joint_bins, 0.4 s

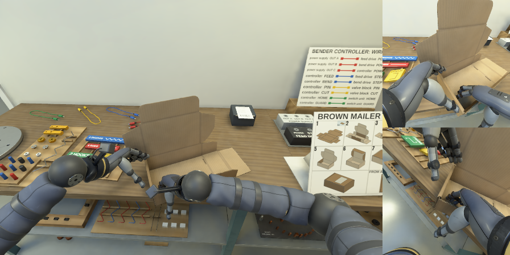R joints 54 20 -78 109 32 -70 72, 453 84 903, -12 27 -95, 94 34 -3, 92, tips 15 -7 124, 21 100 126, 4 100 125, -12 99 122, -27 99 105. L joints 22 48 -25 122 50 -60 63, 513 153 995, 7 -64 -77, -100 -10 -1, 96, tips 15 12 123, 21 -104 125, 4 -106 125, -13 -107 121, -28 -104 102. Torso joints 731. Base. Camera 135 -2 1456, 80 -1 -61, -1 -100 0

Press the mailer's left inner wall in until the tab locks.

128 128 128 129 128 128 128 244 128 128 128 128 128 128 128 128 128 128 129 128 128 128 128 120 127 133 133 115 128 143 255 128 128 128 128 128 128 128 128 128 128 128 128 128 128 128 128 128 128 128
